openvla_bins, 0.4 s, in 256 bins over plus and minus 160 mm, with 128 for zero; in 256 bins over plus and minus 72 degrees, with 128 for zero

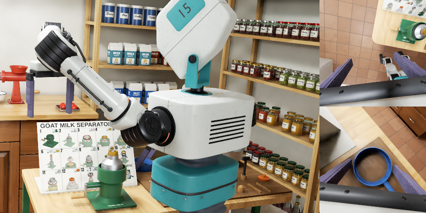R -84 276 2102, -51 79 33, 35 -16 92, 128. L -361 17 1402, -8 98 20, 72 -8 69, 128. Base. Camera 1530, 8 -98 -20

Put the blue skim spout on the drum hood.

128 128 128 128 128 128 209 128 128 128 128 128 128 255 128 128 128
